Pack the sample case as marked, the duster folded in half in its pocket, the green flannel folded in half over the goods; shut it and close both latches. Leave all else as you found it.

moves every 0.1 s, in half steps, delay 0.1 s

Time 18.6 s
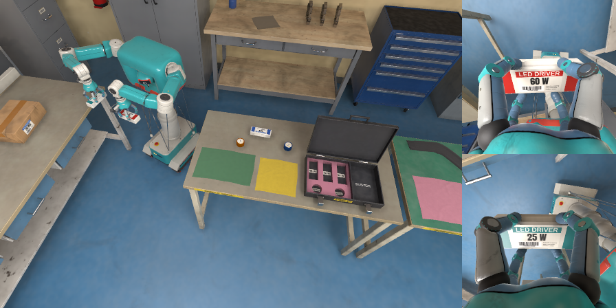C555 R272800570500600501592500538072t500456623i542500623m500541623r459500623e225758619 L337800533501600499405500468072t500545623i543500623m500459623r461500623e407761518

Rt501513498m509475493r517499496 Lt501486498i473503493m509522494r517503496 B536525516
Rt501513498m509475493r517499496 Lt501485498i473503493m509522494r517503496 B531526512
Rt501513498m509475493r517499496 Lt501485498i473503493m509522494r517503496 B527527507
Rt501513498m509475493r517499496 Lt501486498i473503493m509522494r517503496 B522528502
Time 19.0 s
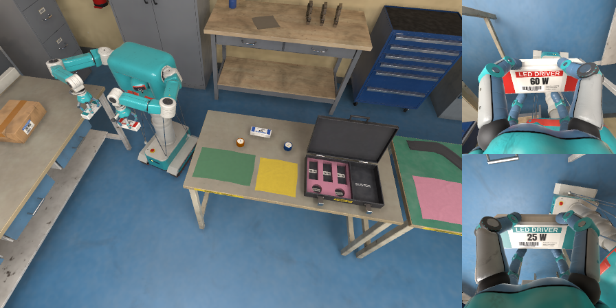C555 R273800547500600501587500549072t500456623i542500623m500541623r459500623e220758592 L341800517501600499410500457072t500545623i543500623m500459623r461500623e411761511

R501496503t501513498m509475493r517499496 Lt501486498i473503493m509523494r517503496 B516529497
R501496506t501513498m509475493r517499496 Lt501486498i473503493m509522494r517503496 B511530492
Rt501513498m509475493r517499496 Lt501486498i473503493m509522494r517503496 B506531487
Rt501513498m509475493r517499496 Lt501486498i473503493m509522494r517503496
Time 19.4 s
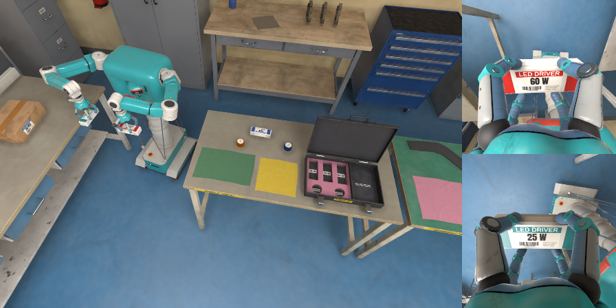C555 R273800536500600501585500553072t500456623i542500623m500541623r459500623e218758580 L343800510501600499412500453072t500545623i543500623m500459623r461500623e413761508

Rt501513498m509475493r517499496 Lt501486498i473503493m509522494r517503496 B500531481
Rt501513498m509475493r517499496 Lt501486498i473503493m509522494r517503496 B505530497
Rt501513498m509475493r517499496 Lt501486498i473503493m509522494r517503496 B512530496
Rt501513498m509475493r517499496 Lt501486498i473503493m509522494r517503496 B519530491
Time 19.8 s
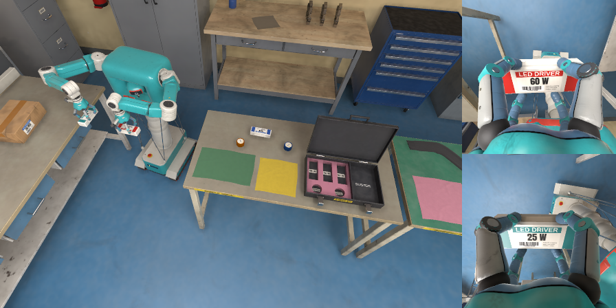C555 R273799532500600500584500554072t500456623i542500623m500541623r459500623e217758575 L343800507500600499412500452072t500545623i543500623m500459623r461500623e413761504

Rt501513498m509475493r517499496 Lt501486498i473503493m509522494r517503496 B526530491
Rt501513498m509475493r517499496 Lt501486498i473503493m509522494r517503496 B533530492
Rt501513498m509475493r517499496 Lt501486498i473503493m509522494r517503496 B539530494
Rt501513498m509475493r517499496 L498498499t501486498i473503493m509522494r517503496 B545530496
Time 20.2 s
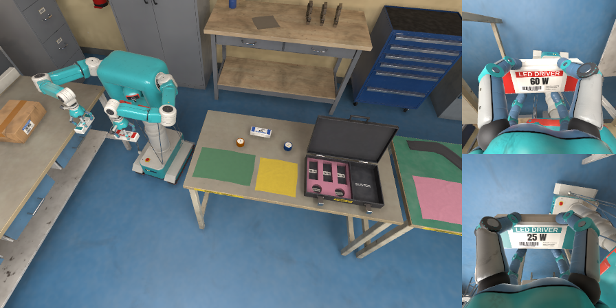C555 R271799516500600500582500557072t500456623i542500623m500541623r459500623e213758555 L341800493501600499414500449072t500545623i543500623m500459623r461500623e412761492

Rt501513498m509475493r517499496 Lt501486498i473503493m509522494r517503496 B550530497
Rt501513498m509475493r517499496 Lt501486498i473503493m509522494r517503496 B555529499
Rt501513498m509475493r517499496 Lt501486498i473503493m509522494r517503496 B559529500
Rt501513498m509475493r517499496 Lt501486498i473503493m509522494r517503496 B563529501
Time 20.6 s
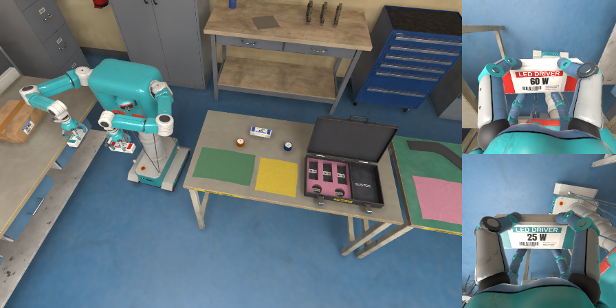C555 R268799488500600501579500562072t500456623i542500623m500541623r459500623e208758523 L340800470501600499417500444072t500545623i543500623m500459623r461500623e410761472

Rt501513498m509475493r517499496 Lt501486498i473503493m509522494r517503496 B566529502
Rt501513498m509475493r517499496 Lt501486498i473503493m509522494r517503496 B567529503
Rt501513498m509475493r517499496 Lt501486498i473503493m509522494r517503496 B568529503
Rt501513498m509475493r517499496 Lt501486498i473503493m509522494r517503496 B569529503
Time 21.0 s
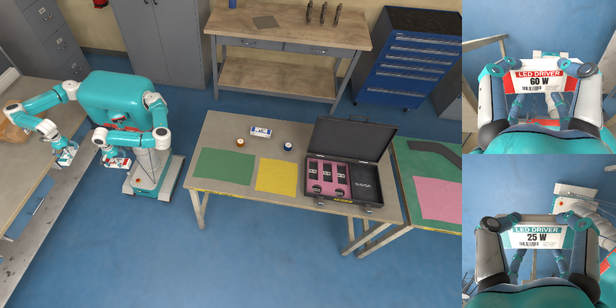C555 R267800458500600501575500566072t500456623i542500623m500541623r459500623e206758494 L340800445501600500421500439072t500545623i543500623m500459623r461500623e410761454

Rt501513498m509475493r517499496 Lt501486498i473503493m509522494r517503496 B569529502
Rt501513498m509475493r517499496 Lt501486498i473503493m509522494r517503496 B568529502
Rt501513498m509475493r517499496 Lt501486498i473503493m509522494r517503496 B566529501
Rt501513498m509475493r517499496 Lt501486498i473503493m509522494r517503496 B564529500
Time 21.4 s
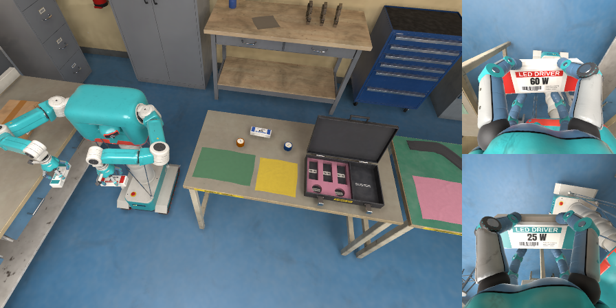C555 R269800420500600501569500573072t500456623i542500623m500541623r459500623e205758445 L343800412501600500426500432072t500545623i543500623m500459623r461500623e412761425

Rt501513498m509475493r517499496 Lt501486498i473503493m509522494r517503496 B561529498
Rt501513498m509475493r517499496 Lt501486498i473503493m509522494r517503496 B557529497
Rt501513498m509475493r517499496 Lt501486498i473503493m509522494r517503496 B552529495
Rt501513498m509475493r517499496 Lt501486498i473503493m509522494r517503496 B547529493
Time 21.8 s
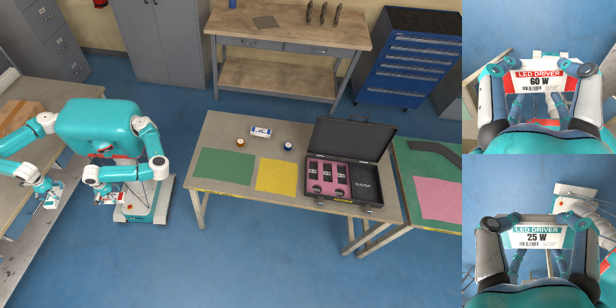C555 R273800392500600501564500577072t500456623i542500623m500541623r459500623e207758414 L347800389501600500431500428072t500545623i543500623m500459623r461500623e415761407

Rt501513498m509475493r517499496 Lt501486498i473503493m509522494r517503496 B541529491
Rt501513498m509475493r517499496 Lt501486498i473503493m509522494r517503496 B535529489
Rt501513498m509475493r517499496 Lt501486498i473503493m509522494r517503496 B529529486
Rt501513498m509475493r517499496 Li473503492m509522494r517503496 B523529484
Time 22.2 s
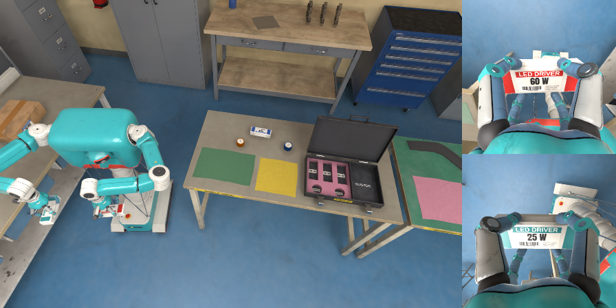C555 R276800374500600501561500579072t500456623i542500623m500541623r459500623e209758396 L350800374501600500434500425072t500545623i543500623m500459623r461500623e417761396

Rt501513498m509475493r517499496 Li473503492m509522494r517503496 B516529482
Rt501513498m509475493r517499496 Lt501486498i473503493m509522494r517503496
Rt501513498m509475493r517499496 Lt501485498i473503493m509522494r517503496 B507529483
Rt501513498m509475493r517499496 Lt501485498i473503493m509522494r517503496 B510528503
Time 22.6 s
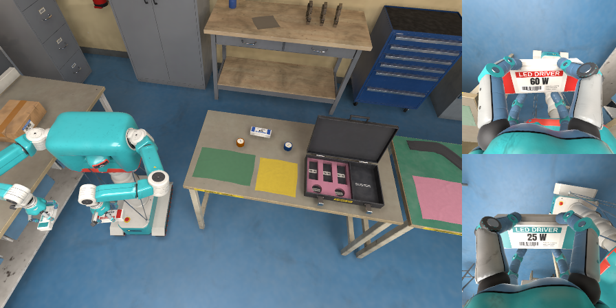C555 R274800371500600501563500578072t500456623i542500623m500541623r459500623e207758396 L348800369501600500432500427072t500545623i543500623m500459623r461500623e415761390

Rt501513498m509475493r517499496 Lt501486498i473503493m509522494r517503496 B516528506
Rt501513498m509475493r517499496 Lt501486498i473503493m509523494r517503496 B521528499
Rt501513498m509475493r517499496 Lt501486498i473503493m509523494r517503496 B525528498
Rt501513498m509475493r517499496 Lt501486498i473503493m509523494r517503496 B530529499
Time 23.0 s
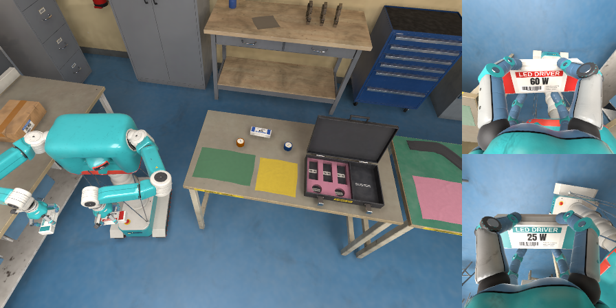C555 R279800364500600501559500581072t500456623i542500623m500541623r459500623e211758385 L353801366501600500436500423072t500545623i543500623m500459623r460500623e420761391

Rt501513498m509475493r517499496 Lt501486498i473503493m509523494r517503496 B535529502
Rt501513498m509475493r517499496 Lt501486498i473503493m509523494r517503496 B539530506
Rt501513498m509475493r517499496 Lt501486498i473503493m509523494r517503496 B543530509
Rt501513498m509475493r517499496 Lt501486498i473503493m509523494r517503496 B548530512
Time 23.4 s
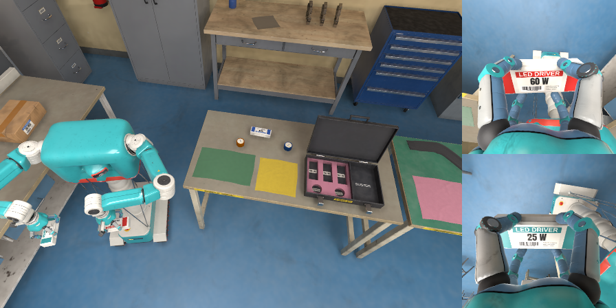C555 R288800346500600501552500586072t500456623i542500623m500541623r459500623e220758358 L362800355501600500443500418072t500545623i543500623m500459623r460500623e427761384

Rt501513498m509475493r517499496 Lt501486498i473503493m509523494r517503496 B552531515
R501496498t501513498m509475493r517499496 Lt501486498i473503493m509523494r517503496 B555531518
Rt501513498m509475493r517499496 L502496501t501486498i473503493m509523494r517503496 B558532521
Rt501513498m509475493r517499496 Lt501486498i473503493m509523494r517503496 B562532523
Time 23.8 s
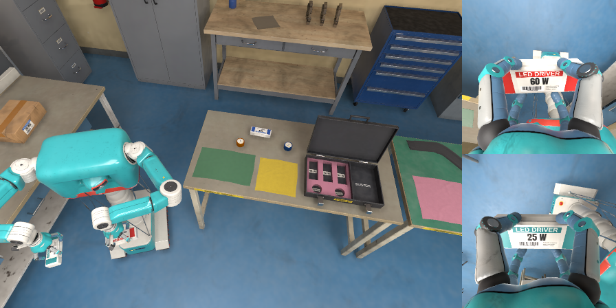C555 R303800323500600500541500591072t500456623i542500623m500541623r459500623e235758325 L375800340501600500453500412072t500545623i543500623m500459623r460500623e437761376

Rt501513498m509475493r517499496 Lt501486498i473503493m509523494r517503496 B565533525
Rt501513498m509475493r517499496 Lt501486498i473503493m509523494r517503496 B568534528
R502496501t501513498m509475493r517499496 Lt501486498i473503493m509523494r517503496 B571534530
Rt501513498m509475493r517499496 Lt501486498i473503493m509523494r517503496 B573535532
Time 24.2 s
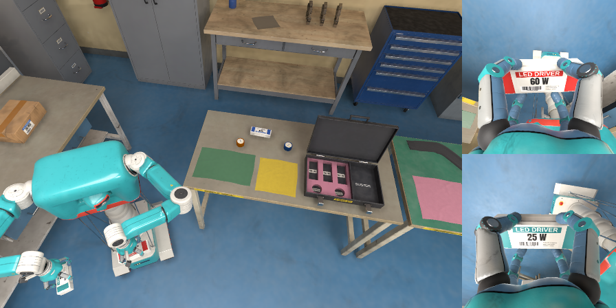C555 R326799295500600500528500596072t500456623i542500623m500541623r459500623e259758287 L395800322501600500466500406072t500545623i543500623m500459623r460500623e451761367

Rt501513498m509475493r517499496 Lt501486498i473503493m509523494r517503496 B574536533
Rt501513498m509475493r517499496 Lt501486498i473503493m509523494r517503496 B576537534
Rt501513498m509475493r517499496 Lt501486498i473503493m509523494r517503496 B577538535
Rt501513498m509475493r517499496 Lt501486498i473503493m509523494r517503496 B577539537
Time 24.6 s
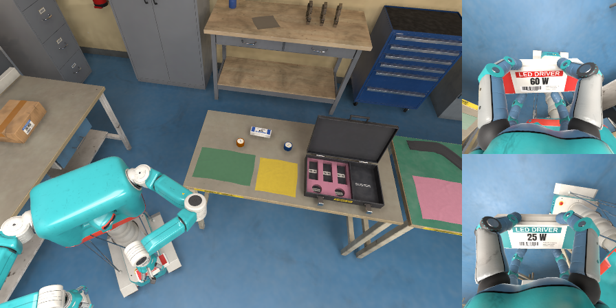C555 R357799267500600500511500599072t500456623i542500623m500541623r459500623e292758247 L420800306501600500482500402072t500545623i543500623m500459623r460500623e468761359

Rt501513498m509475493r517499496 L501496503t501486498i473503493m509523494r517503496 B578540537
Rt501513498m509475493r517499496 Lt501486498i473503493m509523494r517503496 B579541536
Rt501513498m509475493r517499496 Lt501486498i473503493m509523494r517503496 B579542537
Rt501513498m509475493r517499496 Lt501486498i473503493m509523494r517503496 B579542538
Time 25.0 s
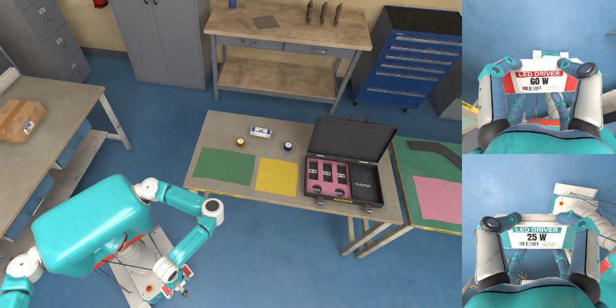C555 R395800244499600500493500600072t500456623i542500623m500541623r459500623e335758213 L450800293501600500500500400072t500545623i543500623m500459623r460500623e488761354

Rt501513498m509475493r517499496 Lt501486498i473503493m509523494r517503496 B578543536
Rt501513498m509475493r517499496 Lt501486498i473503493m509523494r517503496 B577544535
Rt501513498m509475493r517499496 Lt501486498i473503493m509523494r517503496 B575546534
Rt501513498m509475493r517499496 Lt501486498i473503493m509523494r517503496 B574546534
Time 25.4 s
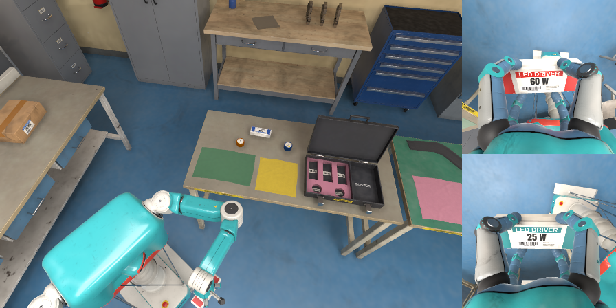C555 R431800229499600500478500597072t500456623i542500623m500541623r459500623e370758192 L478800287501600500516500401072t500545623i543500623m500459623r460500623e503761353

Rt501513498m509475493r517499496 Lt501486498i473503493m509523494r517503496 B572547532
Rt501513498m509475493r517499496 Lt501486498i473503493m509523494r517503496 B570548531
Rt501513498m509475493 Lt501486498i473503493m509523494r517503496 B567549530
Rt501513498m509475493r517499496 Lt501486498i473503493m509523494r517503496 B564550527
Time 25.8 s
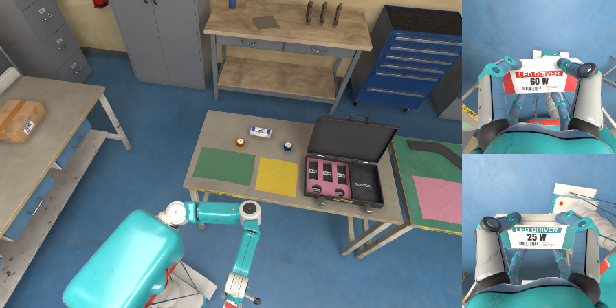C555 R472800220499600500462500592072t500456623i542500623m500541623r459500623e418758173 L508800284501600500532500405072t500545623i543500623m500459623r460500623e522761353

Rt501513498m509475493 Lt501486498i473503493m509523494r517503496 B562551525
Rt501513498m509475493 Lt501486498i473503493m509523494r517503496 B558552523
Rt501513498m509475493 Lt501486498i473503493m509523494r517503496 B554553520
Rt501513498m509475493 Lt501486498i473503493m509523494r517503496 B551554517
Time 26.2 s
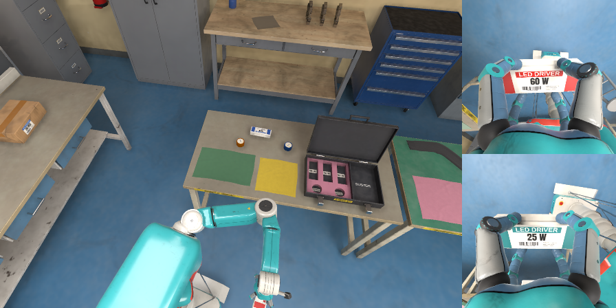C555 R513800217499600500447500585072t500456623i542500623m500541623r459500623e472758161 L538800286501600501547500412072t500545623i543500623m500459623r460500623e542761358

Rt501513498m509475493 Lt501486498i473503493m509523494r517503496 B547555515
Rt501513498m509475493 Lt501486498i473503493m509523494r517503496 B543556512
Rt501513498m509475493 Lt501486498i473503493m509523494r517503496 B538556509
Rt501513498m509475493 Lt501486498i473503493m509523494r517503496 B534557506
